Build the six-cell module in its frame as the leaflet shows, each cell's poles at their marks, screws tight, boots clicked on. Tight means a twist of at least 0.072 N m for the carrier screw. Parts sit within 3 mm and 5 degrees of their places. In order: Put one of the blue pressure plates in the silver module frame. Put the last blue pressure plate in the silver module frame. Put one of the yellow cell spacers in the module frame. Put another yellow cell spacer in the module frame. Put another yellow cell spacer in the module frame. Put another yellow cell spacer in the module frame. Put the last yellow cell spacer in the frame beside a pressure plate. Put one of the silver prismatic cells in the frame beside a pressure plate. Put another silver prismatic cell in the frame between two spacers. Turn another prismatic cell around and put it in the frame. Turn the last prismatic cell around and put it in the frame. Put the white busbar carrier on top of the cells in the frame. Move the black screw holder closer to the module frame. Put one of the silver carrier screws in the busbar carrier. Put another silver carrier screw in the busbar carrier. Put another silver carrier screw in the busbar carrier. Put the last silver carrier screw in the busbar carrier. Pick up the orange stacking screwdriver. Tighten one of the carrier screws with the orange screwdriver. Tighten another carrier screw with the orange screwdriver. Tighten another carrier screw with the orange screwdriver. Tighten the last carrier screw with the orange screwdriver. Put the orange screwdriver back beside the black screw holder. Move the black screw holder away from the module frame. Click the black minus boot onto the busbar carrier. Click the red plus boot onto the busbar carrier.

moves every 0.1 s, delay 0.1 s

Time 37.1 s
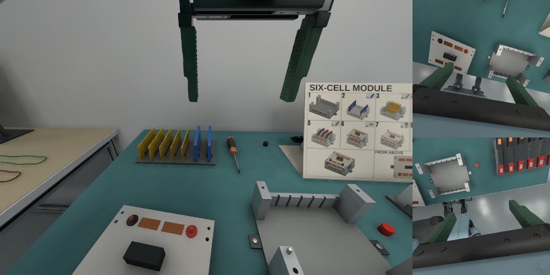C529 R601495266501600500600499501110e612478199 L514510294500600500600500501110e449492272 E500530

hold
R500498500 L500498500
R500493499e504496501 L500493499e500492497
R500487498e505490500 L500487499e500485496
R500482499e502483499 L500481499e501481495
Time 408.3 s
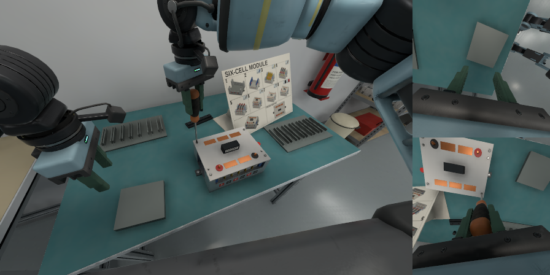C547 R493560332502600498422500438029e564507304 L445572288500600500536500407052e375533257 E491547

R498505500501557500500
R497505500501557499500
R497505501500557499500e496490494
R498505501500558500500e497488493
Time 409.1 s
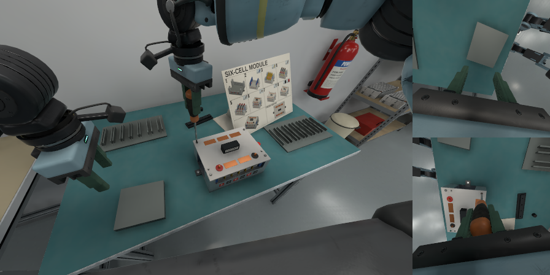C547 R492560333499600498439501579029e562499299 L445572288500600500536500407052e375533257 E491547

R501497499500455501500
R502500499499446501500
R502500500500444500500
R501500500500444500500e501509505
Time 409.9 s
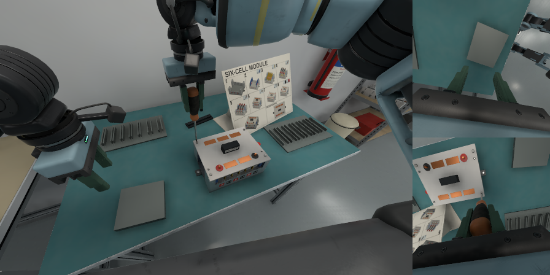C547 R493558333501600498413500451029e564507304 L445572288500600500536500407052e376533257 E491547

R500500501500444500500
R500501501500444500500
R500500502499443500500e502507502
R501500502499443500500
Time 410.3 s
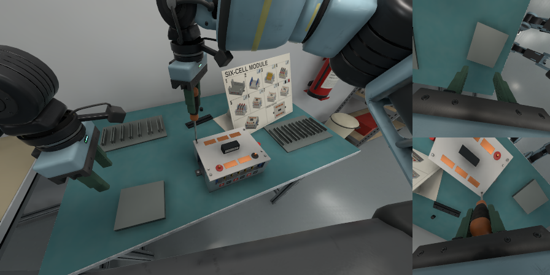C547 R493558333502600500480500402029e564511306 L445572288500600500536500407052e376533257 E491547

R500500501499443501500
R499500501500443501500
R499500501500443500500
R499500501499444500500e499506502
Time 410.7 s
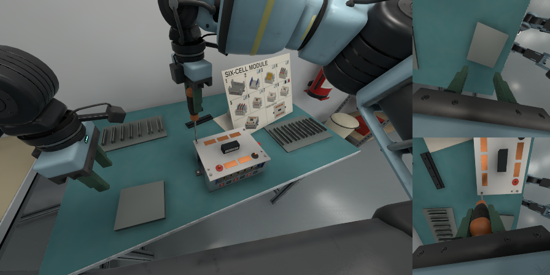C547 R493558334501600501562500422029e565515307 L445572288500600500536500407052e375533257 E491547

R498500501499444500500
R498500500500443501500
R498501500500443501500
R499500500499443500500e500505501
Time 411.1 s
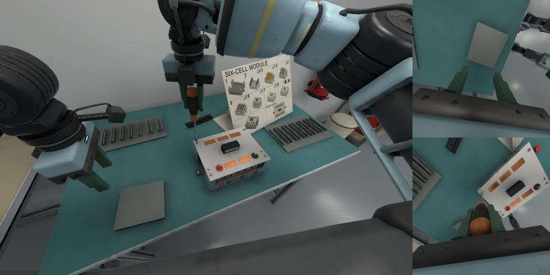C547 R493558334500600502600500496029e564518308 L445572288500600500536500407052e376533257 E491547

R499500499499447500500
R499500499500468500500
R500500500500489500500
R500499500500498500500
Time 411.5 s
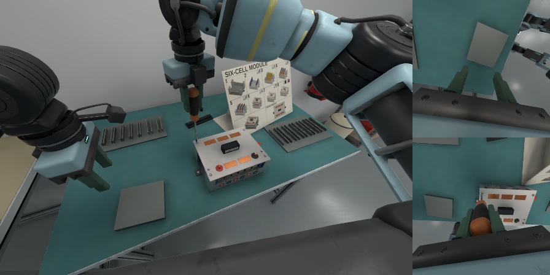C547 R492559334499600501578501562029e564520309 L445572288500600500536500407052e375533257 E491547

hold
R500501500
R500505500
R500509500500504500500
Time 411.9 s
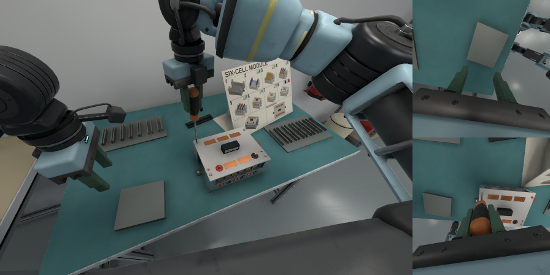C547 R492559334499600501577501563029e564520309 L445572288500600500536500407052e375533257 E491547

R501507500500524500500
R501505501500545500500
R501505501500554499500e501494498
R501505500500557499500e500493498
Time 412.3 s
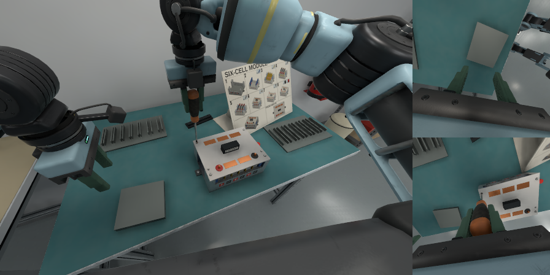C547 R493560334499600501597501523029e565520309 L445573288500600500536500407052e375533257 E491547

R501505500500558499500e500494498
R501505500500558500500
R501505499501557500500
R501505499501557500500
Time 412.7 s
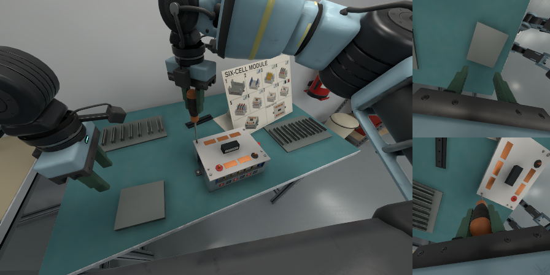C547 R493560334501600501580500440029e564517308 L445572288500600500536500407052e375533257 E491547

R500505499500557500500
R500505499500557500500e500494498
R499505499501558500500e499491497
R499505499501557500500e500492497
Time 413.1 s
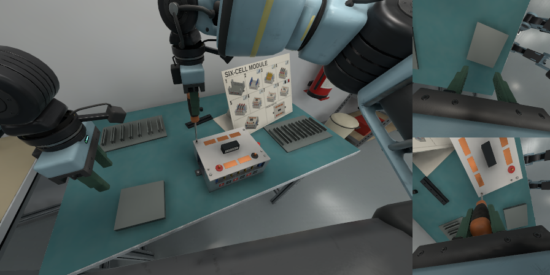C547 R494560333502600500507500400029e564514307 L445572288500600500536500407052e375533257 E491547

R499505499501557500500e501493497
R499505499500557500500e500493497
R498505500500558500500
R498505500501557500500
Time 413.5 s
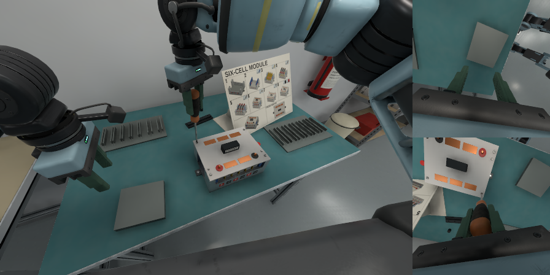C547 R493560333502600498428500430029e564509305 L445572288500600500536500407052e375533257 E491547

R498505500501557500500
R498505500501558500500
R497505501501558499500
R497505501500557499500e497489494
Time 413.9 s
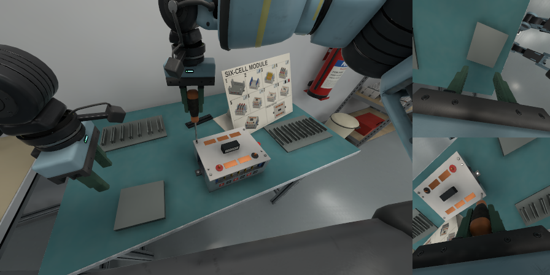C547 R493560332500600498402501520029e563505303 L445572288500600500536500407052e375533257 E491547

R498505501500557500500e497488494
R498504501501554500500
R499500501500534500500
R499495501500508500500
